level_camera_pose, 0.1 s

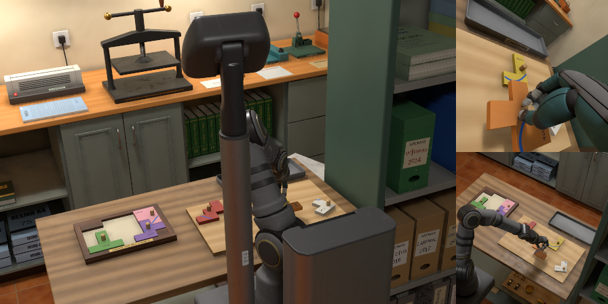R 114 913 1545, 0 100 0, 33 0 94, 6, tips 13 30 104, 18 48 105, 3 49 105. Base. Camera 1851, -2 44 90, 100 5 0
R529728636500600500533500594006t500500500i500500500m500500500 B500500500

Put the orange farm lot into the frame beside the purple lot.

R518728635500600500527500596000t500505498i500497499m500498499
